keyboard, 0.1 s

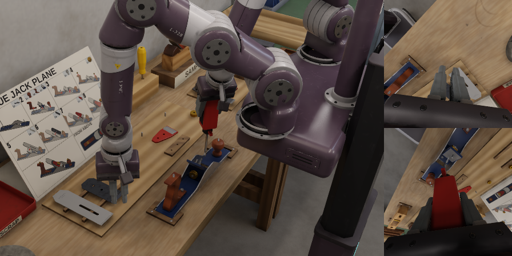R 85 746 1106, -11 94 33, -95 -1 -32, 46. L -130 821 832, 0 100 0, -99 0 -16, 13. Base. Camera 1836, 3 59 81, 100 -5 0

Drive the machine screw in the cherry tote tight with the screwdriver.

R> a11 r7 s15 q1 x10
